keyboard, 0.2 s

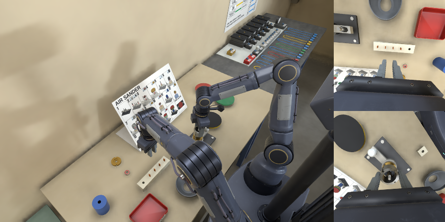R 151 842 683, 0 100 -1, 20 -1 -98, 49. L -72 818 542, 0 100 0, -64 0 -77, 17. Base. Camera 969, -1 72 70, 100 1 0

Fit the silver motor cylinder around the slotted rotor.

R> f5 x11
